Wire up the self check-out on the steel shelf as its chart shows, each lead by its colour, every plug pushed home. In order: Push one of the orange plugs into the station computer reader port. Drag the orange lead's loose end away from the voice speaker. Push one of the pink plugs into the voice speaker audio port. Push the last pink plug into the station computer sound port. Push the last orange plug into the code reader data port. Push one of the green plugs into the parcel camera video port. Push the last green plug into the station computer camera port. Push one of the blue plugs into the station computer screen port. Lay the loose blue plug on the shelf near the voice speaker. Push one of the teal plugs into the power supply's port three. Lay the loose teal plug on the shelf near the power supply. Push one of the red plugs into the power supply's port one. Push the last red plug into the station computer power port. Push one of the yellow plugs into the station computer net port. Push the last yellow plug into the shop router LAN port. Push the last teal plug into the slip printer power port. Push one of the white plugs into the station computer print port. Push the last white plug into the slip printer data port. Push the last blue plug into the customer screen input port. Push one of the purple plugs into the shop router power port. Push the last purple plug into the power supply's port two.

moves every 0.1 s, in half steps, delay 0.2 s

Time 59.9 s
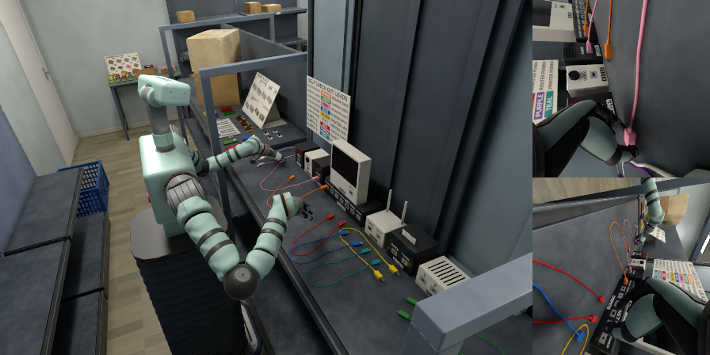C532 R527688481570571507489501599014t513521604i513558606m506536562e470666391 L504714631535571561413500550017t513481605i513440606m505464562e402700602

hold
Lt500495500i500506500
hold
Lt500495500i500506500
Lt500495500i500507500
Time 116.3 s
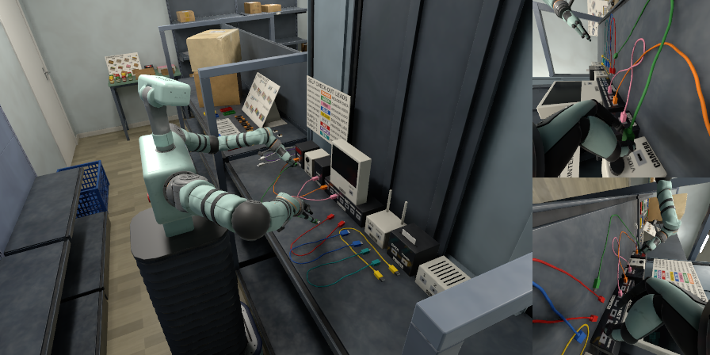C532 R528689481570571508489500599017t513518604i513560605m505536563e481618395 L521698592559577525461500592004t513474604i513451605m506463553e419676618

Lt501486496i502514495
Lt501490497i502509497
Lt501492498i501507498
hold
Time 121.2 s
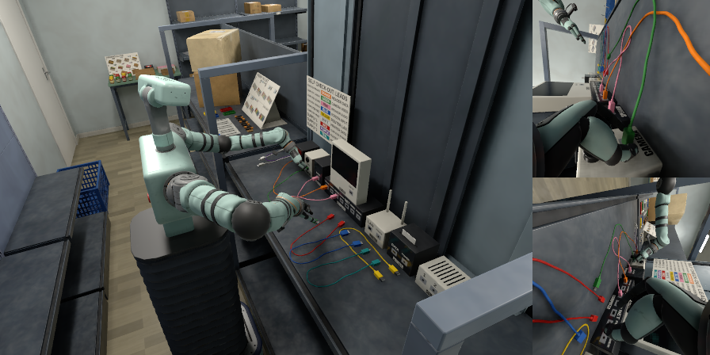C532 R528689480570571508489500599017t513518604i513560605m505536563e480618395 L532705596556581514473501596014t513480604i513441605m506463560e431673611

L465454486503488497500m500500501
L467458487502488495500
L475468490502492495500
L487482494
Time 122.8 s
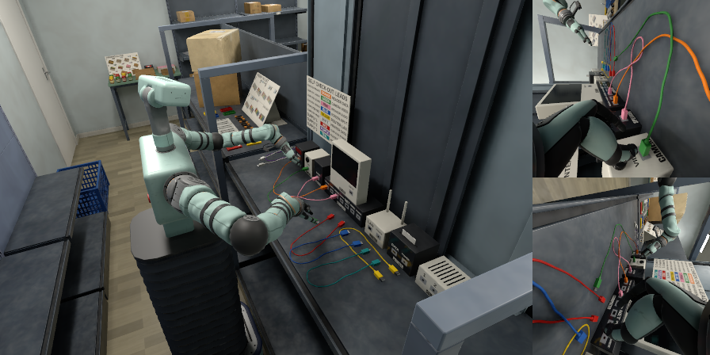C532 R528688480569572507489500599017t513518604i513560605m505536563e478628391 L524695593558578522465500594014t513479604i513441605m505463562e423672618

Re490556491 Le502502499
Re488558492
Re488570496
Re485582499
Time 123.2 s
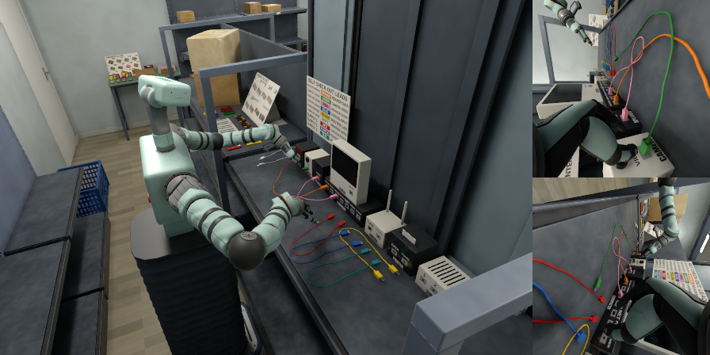C532 R528689481569572508489500599017t513518604i513560605m505536563e476640388 L523695593558578522465500594014t513479604i513441605m505463562e423672618

R498496501e481596505
Re478610515
Re475618529
R498496501e474624544
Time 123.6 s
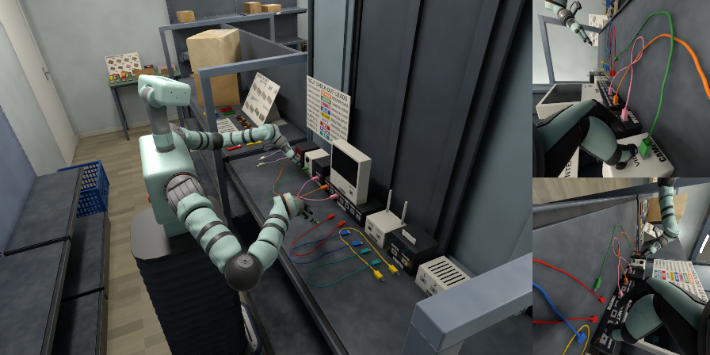C532 R528689481569572508489500599017t513518604i513560605m505536563e471660389 L523695593558578522465500594014t513479604i513441605m505463562e423672618

Re473618557
Re483576545
hold
R498496501
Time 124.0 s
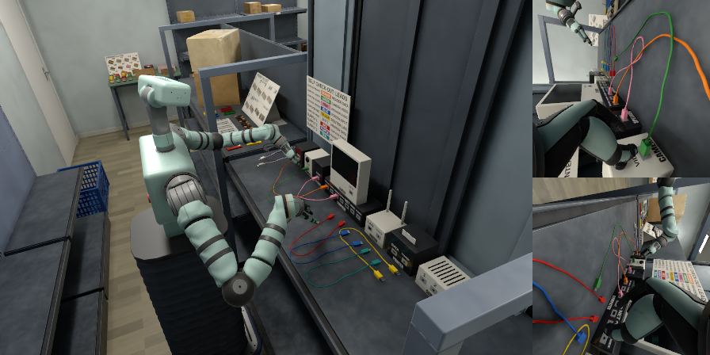C532 R528689480569572508489499599017t513518604i513560605m505536563e465682398 L523695593558578522465500594014t513479604i513441605m505463562e423672618

hold
hold
Le506516487
L497496499e509544467
Le514558447
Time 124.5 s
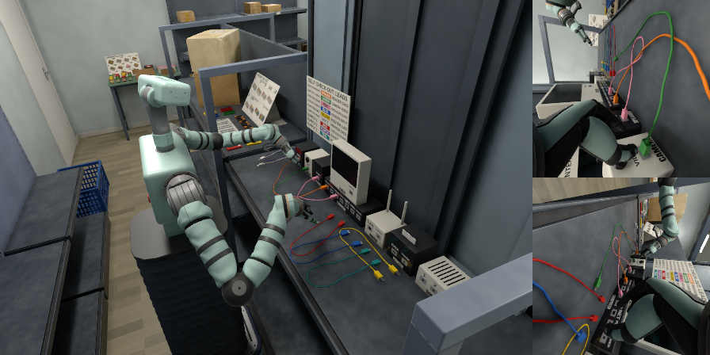C532 R528689480570571508489500599017t513518604i513560605m505536563e465683399 L523695593558578522465500594014t513479604i513441605m505463562e423674617

Le518560435
Le522554429
L498498501e525546426
Le530538420
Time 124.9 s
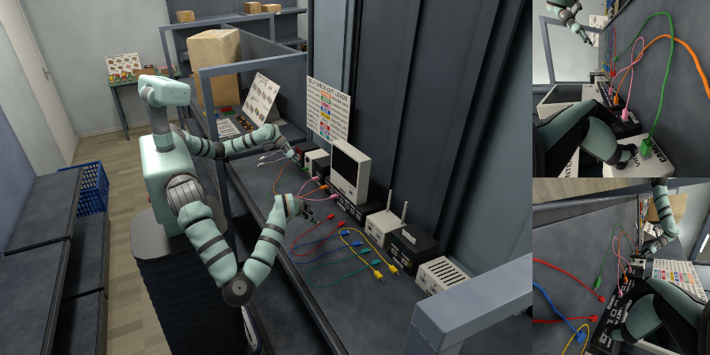C532 R528689480570571508489500599017t513518604i513560605m505536563e466683399 L523695593558579521465500594014t513479604i513442605m505463562e426686604

Le524524435
L497498499
hold
hold
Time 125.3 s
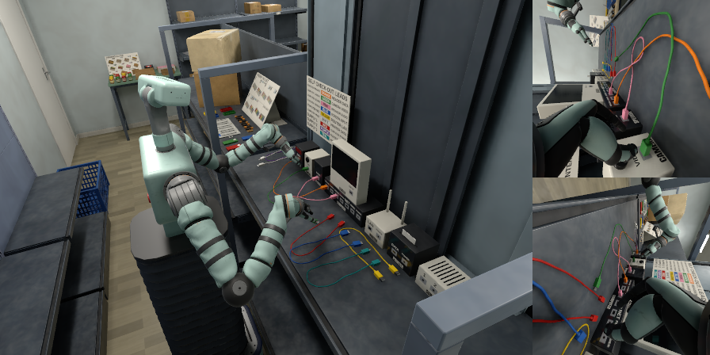C532 R528689480570571508489500599017t513518604i513560605m505536563e466682399 L524695593558579521465500594014t513479604i513442605m505463562e430692592

R497498508500504500500 L484494502500498500500
R499498515498510501500 L469490503500496500500
R500496523497518499500 L446486505501492497500
R501496530499526498500 L427484506502490495500e448532503
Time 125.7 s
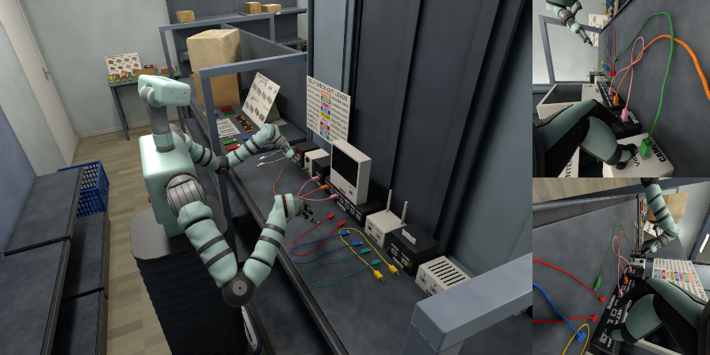C532 R528689482569572505493500600017t513518604i513560605m505536563e467683400 L520694593558578523463500593014t513479604i513442605m505463562e428693593

R499498537500530500500 L415482513502488495500e439534504
R500500539500532500500 L411482519500486496500e433530510
R500502540499534498500 L410486522500486496500e427526511
R499502541499534498500 L410488522502484495500e426522507
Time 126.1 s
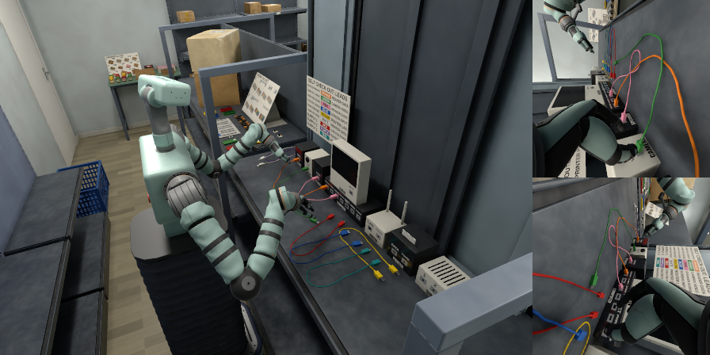C532 R529689488569572492512501599017t513518604i513560605m505536563e472689411 L506691595558576529456500590014t513479604i513442605m505463562e414700594

R500504540499534498500 L415488519503484497500e430518503
R502508540499534498500 L424490518503486497500e439514502
R502510538499534498500 L444490515503490497500e453510501
R502516538500532500500 L462494508
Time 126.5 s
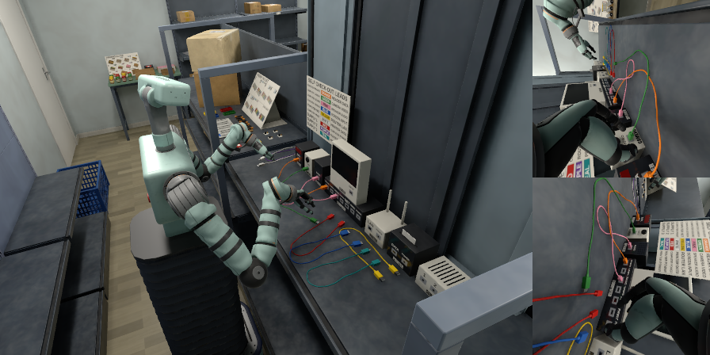C532 R529691496565571474537501593017t513518604i513560605m505536563e475696429 L487689600557573537446500584014t513479604i513442605m505463562e399705595

R502520538500532500500 L482496503500498500500
R503522537499534498500
R503524535499532498500 L497496499
R502524533499526498500
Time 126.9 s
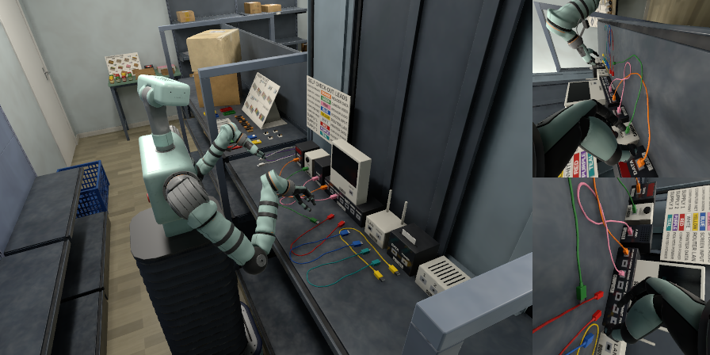C532 R529695504557571458559501581017t513518604i513560605m505536563e474700446 L480688602557572540442500582014t513479604i513442605m505463562e395705595

R500518522500520500500
R498510511500512500500
R499504503499506498500
R499500498
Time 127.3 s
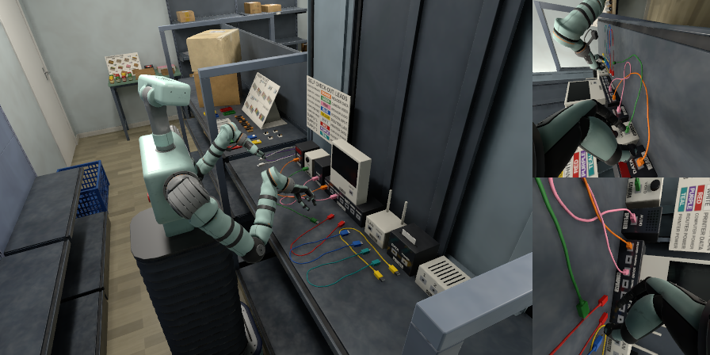C532 R530700510548570448573501568017t513518604i513560605m505536563e472701456 L480688602556572540442500582014t513479604i513442605m505463562e395705595

hold
hold
hold
L499498498
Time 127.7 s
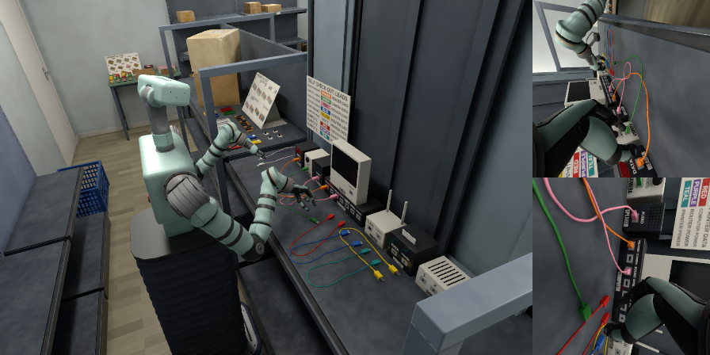C532 R530700511548570447574500567017t513518604i513560605m505536563e471701457 L480688602556572540442500582014t513479604i513442605m505463562e395705595

R500498496 L500498496
L500496496
hold
hold
R502508493503498503500
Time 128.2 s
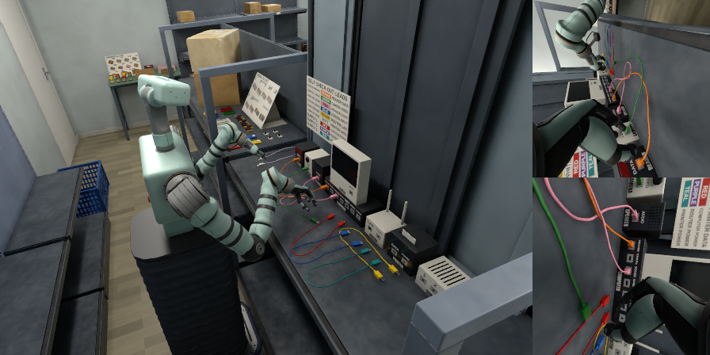C532 R530700511548570447574500567017t513518604i513560605m505536563e472701456 L480688601556572540442500582014t513479604i513442605m505463562e395705595

R504522488506496504500
R505536485509494507500
R506546483510492509500
R506544487507494506500
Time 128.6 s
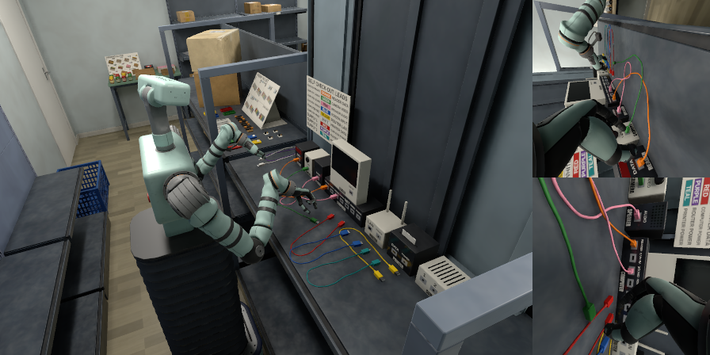C532 R531707509546574452572500569017t513518604i513560605m505536563e471702452 L480688601557572540443500582014t513479604i513442605m505463562e395705595

R502538493
R498526494503498501500
R499514496
R499504498500500500500
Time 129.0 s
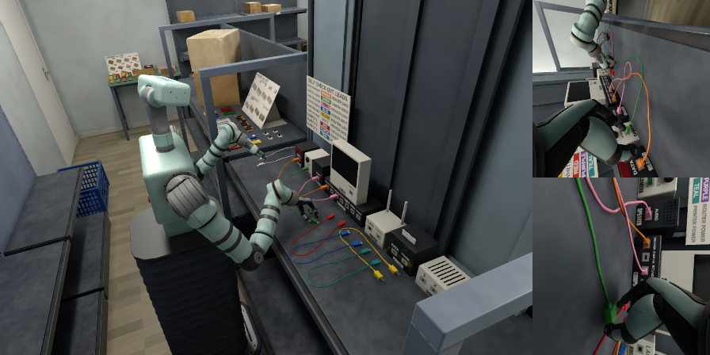C532 R532714507546576454570500571017t513518604i513560605m505536563e470702446 L481688601556572540442500582014t513479604i513442605m505463562e395705595

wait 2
Rt501502500i500498500
Rt500504500i500496500
hold
Rt500504500i500495500
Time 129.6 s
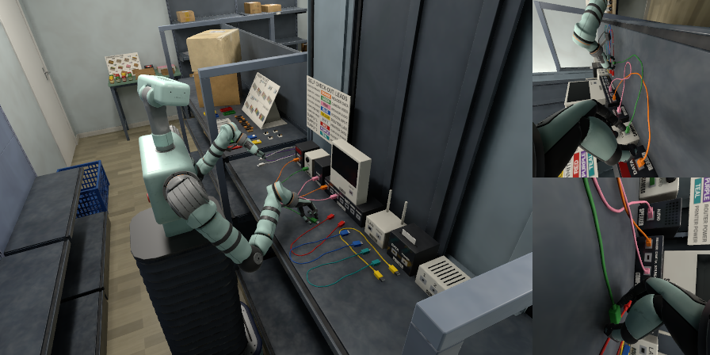C532 R532715507546576454570500571016t512519604i513560605m505536563e470702446 L480688601557572540442500582014t513479604i513442605m505463562e395705595

R499500496t500504500i500495500
Ri501494500
Rt501503500i501494500
Rt501503500i501493499
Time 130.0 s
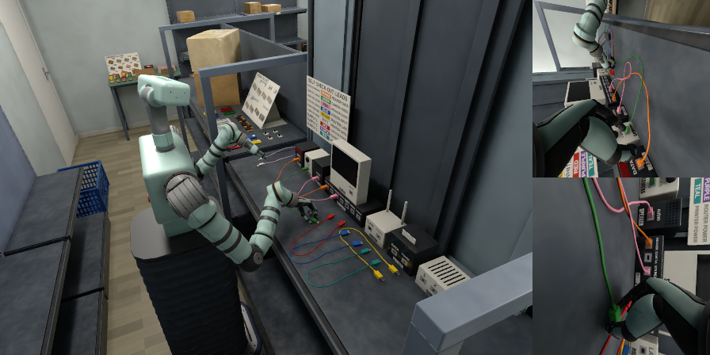C532 R532715507546576454570500571010t512524604i512557606m505536563e470702445 L480688601557572540442500582014t513479604i513442605m505463562e395705595

Rt500503500i501492499
Rt500503500i501492499
Rt500504500i500495500
Rt501504499i501493498m500500499
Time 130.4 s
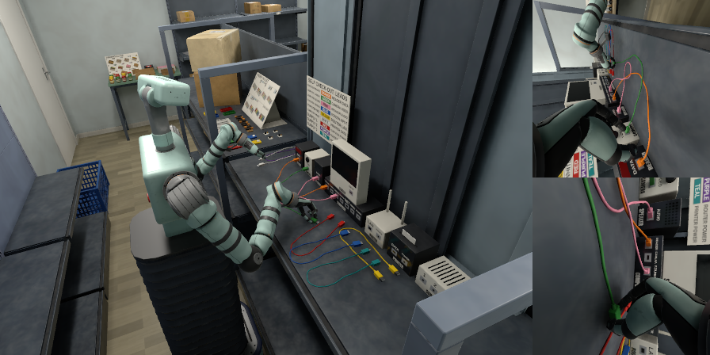C532 R532715507546576455570500571006t512526604i513553606m505536563e470702445 L480688601557572540442500582014t513479604i513442605m505463562e395705595

Rt501510496i502488495m500500497
R499500496t502515494i503482492
R499492498m500500497e508496499
R500482500501498502500t502515495i503484494m500500497
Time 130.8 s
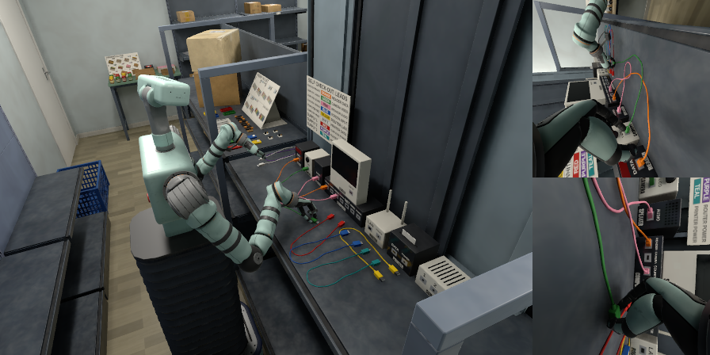C532 R532715507546576454570500571004t513527604i513551605m505537561e470702445 L480688601557572540442500582014t513479604i513442605m505463562e395705595

R500470504500492500500t501513496i502487496
R497462510500484500500t501508498i502492498m500500497
R499462513500476500500t501507498i501493498
R501464519500468500500m500500497
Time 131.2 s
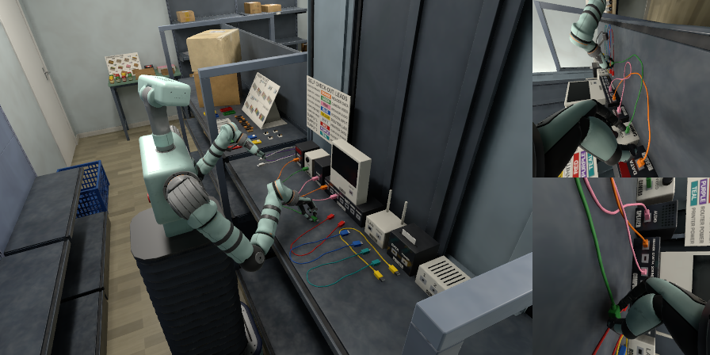C532 R532711508548576456567500574004t513527604i513550605m505537558e473701445 L481688601556572540443500582014t513479604i513442605m505463562e395705595

R503468525500466500500
R505472530500466500500t501508498m500500498
R506474534500466500500t501510498i502490497m500501498
R507478536500466500500t501511497i502489496
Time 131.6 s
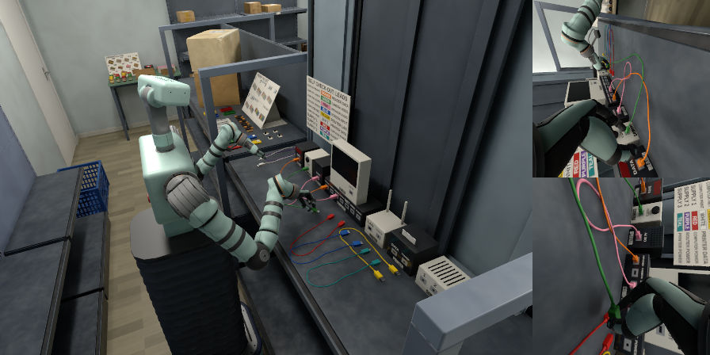C532 R533704514557576469548501588004t513527604i513551605m505537555e479696443 L480688601557572540443500582014t513479604i513442605m505463562e395705595

R507482536503464501500t501513496i502487495
R509486535503464501500t501514495i502486494m500500499
R510488537500464500500t501516494i502484494
R510490537500464500500
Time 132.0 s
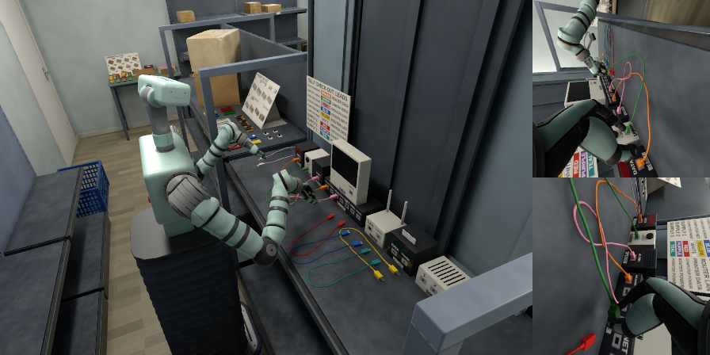C532 R535700523563576485523500597004t513527604i513550605m505538553e485689441 L481688601557572540442500582014t513479604i513442605m505463562e395705595

R512492536501466502500i503485494
R513494534501466502500t502515495i503484494
R513498529502464499500
R514498525502464499500
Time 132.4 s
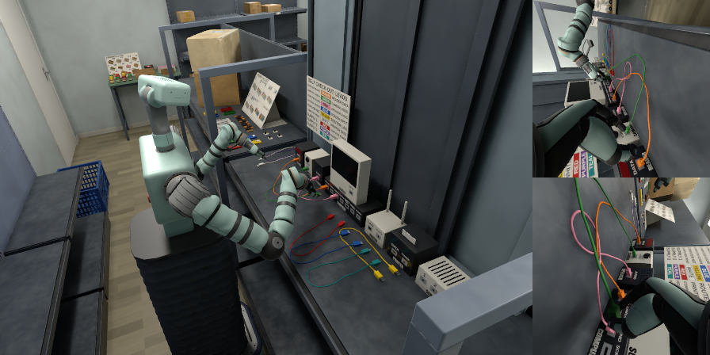C532 R538698531564577501497501600004t513528604i513550605m505538553e491683443 L481688601556572540442500582014t513479604i513442605m505463562e395705595

R516500520502468499500
R516502515500472500500
R513498512500480500500t502513496i502486495
R507496508503488501500t502508498i501491497
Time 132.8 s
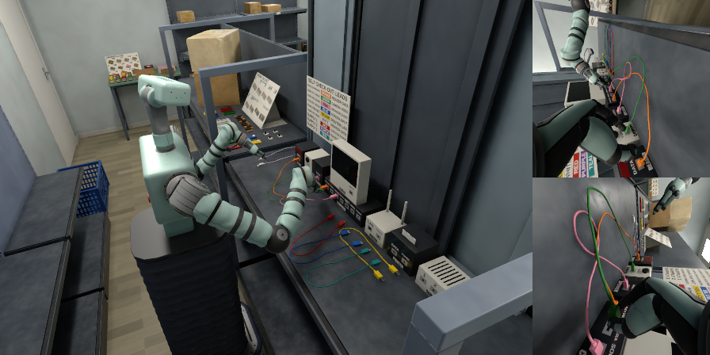C532 R542699538562576517472501596004t513527604i514550605m505538553e495677444 L481688601556572540442500582014t513479604i513442605m505463562e395705595

R501498502t501506499i500493498
Rt501507498
Rm500500501
hold
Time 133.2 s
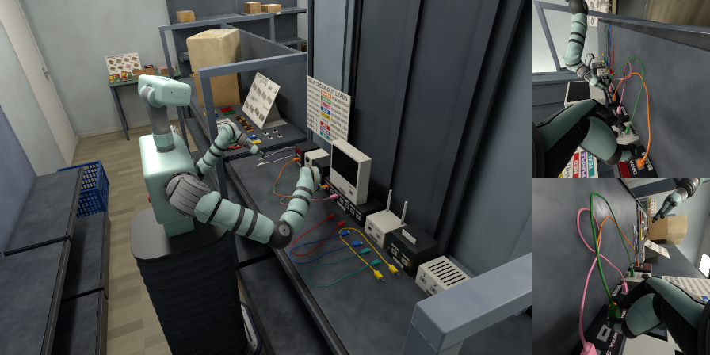C532 R544699539560576523465500593005t513526604i513551605m505538553e496676445 L481688601556572540442500582014t513479604i513442605m505463562e395705595

R500500500
R507510502498500501500
R514520503499502503500
R520526507500502504500
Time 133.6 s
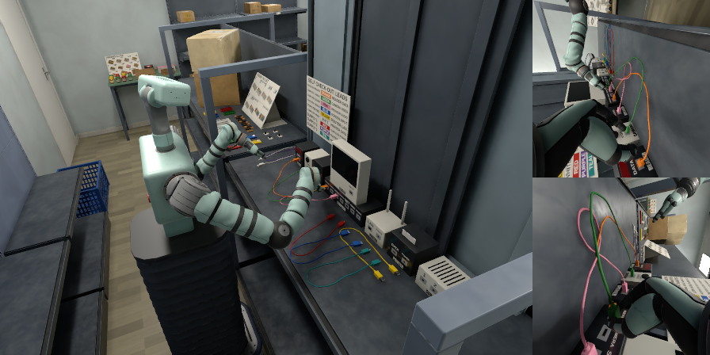C532 R544700540560577523465500594005t513527604i513551606m505538553e496677446 L480688601556572540442500582014t513479604i513442605m505463562e395705595

R523526510500502504500
R520516507i501491497
R513504506t501509497i502490496
R507496502500500500500t500508498i501491497m500500499
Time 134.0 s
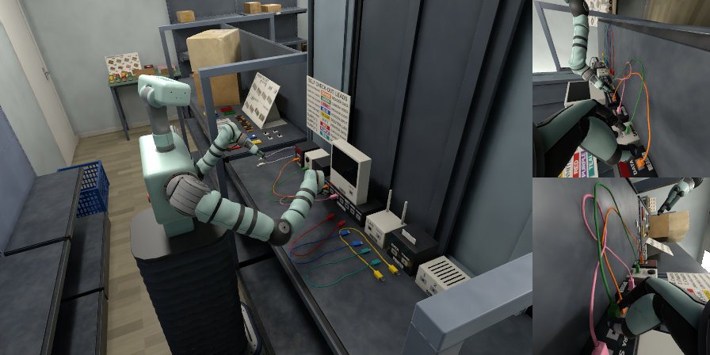C532 R549706542558579521466500594005t513527604i513551606m505538553e496677451 L481688601556572540442500582014t513479604i513442605m505463562e395705595

Rt500507498i501493498
hold
Rm500500501
Rm500500501
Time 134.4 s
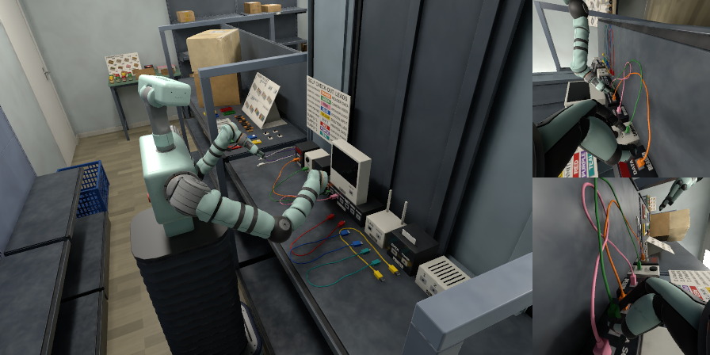C532 R550706542558579521466500594005t513527604i513551605m505538553e496676452 L480688601557572540442500582014t513479604i513442605m505463562e395705595

R502498499
R504498500
R507496502
R510496503
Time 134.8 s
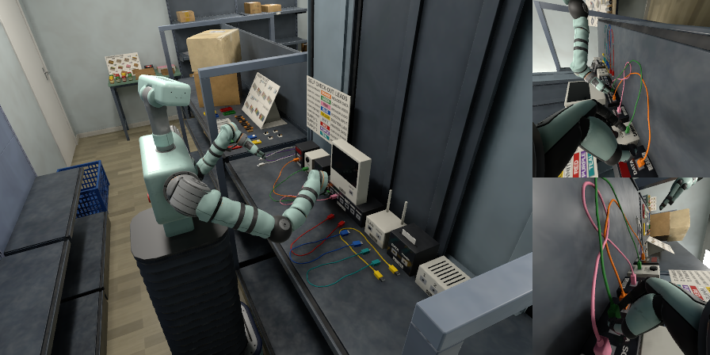C532 R551706542558579521466500594005t513527604i513551605m505538553e496676452 L481688601556572540442500582014t513479604i513442605m505463562e395705595

R510498503
R508498503t499508498i501492497
Rt499509498i501490497
Rt499505498i501494498
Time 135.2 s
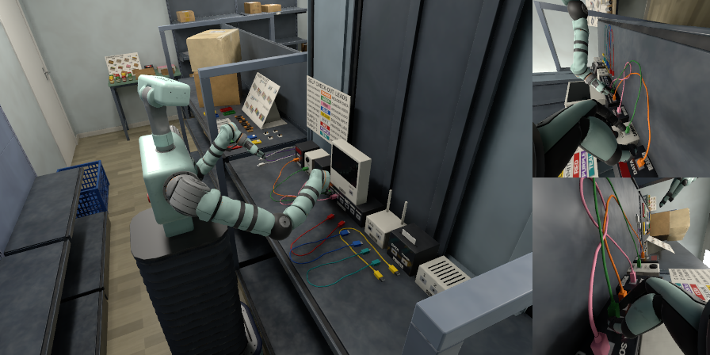C532 R553706543558579521466500594002t514528604i513549605m505538553e496675454 L480688601557572540442500582014t513479604i513442605m505463562e395705595

R501496497t499504499
Rt499505498i501494498
Rt499503499i501495499m500500499
hold
